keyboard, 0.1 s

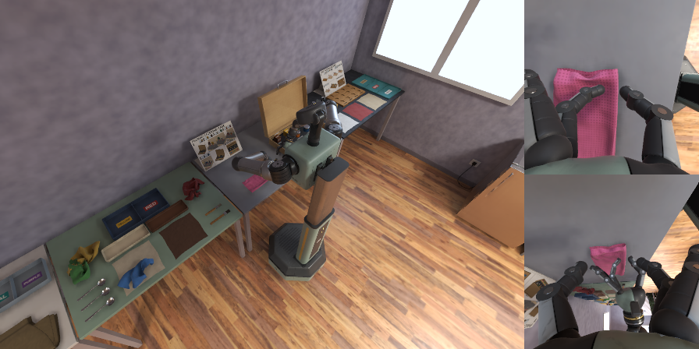R 151 1486 1478, -37 87 -33, 67 0 -74, 74, tips 0 -46 145, 23 102 129, 0 45 147, -23 101 131. L 72 1569 1358, 20 94 29, 67 9 -74, 21, tips 0 21 144, 23 -101 131, 0 -18 145, -23 -98 133. Base. Camera 1618, -1 76 65, 100 1 0

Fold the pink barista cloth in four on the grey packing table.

L> d1 f5 i1 j1 thumb 0 -3 0 middle 0 4 -1
